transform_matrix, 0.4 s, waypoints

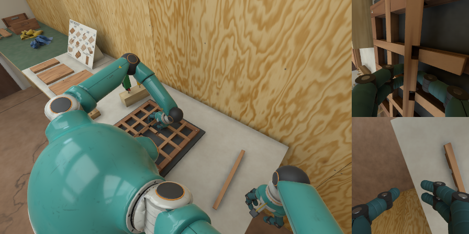R 267 -423 145, 0 0 -100, 28 96 0, 34, tips 0 -26 145, 12 25 146, -12 25 147. L 378 205 39, -2 71 -70, 0 -70 -71, 14, tips 0 16 145, 12 -15 146, -12 -15 146. Base. Camera -32 -346 794, 50 46 -73, 65 -76 -3
right matrix: -0.959 0.284 0.001 0.267 0.284 0.959 -0.003 -0.423 -0.002 -0.003 -1.000 0.145; gripper: 0.034; thumb: 0.000 -0.026 0.145; index: 0.012 0.025 0.146; middle: -0.012 0.025 0.147
left matrix: 1.000 0.002 -0.019 0.378 0.015 -0.702 0.712 0.205 -0.012 -0.712 -0.702 0.039; gripper: 0.014; thumb: 0.000 0.016 0.145; index: 0.012 -0.015 0.146; middle: -0.012 -0.015 0.146
base: 0.000 0.000 0.000

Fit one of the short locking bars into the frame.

right matrix: -0.959 0.284 0.000 0.267 0.284 0.959 -0.004 -0.422 -0.001 -0.004 -1.000 0.145; thumb: 0.000 -0.025 0.145; middle: -0.012 0.026 0.146
left matrix: 1.000 0.003 -0.002 0.377 0.004 -0.768 0.641 0.204 0.001 -0.641 -0.768 0.039; gripper: 0.017; thumb: 0.000 0.018 0.145; index: 0.012 -0.016 0.146; middle: -0.012 -0.016 0.146
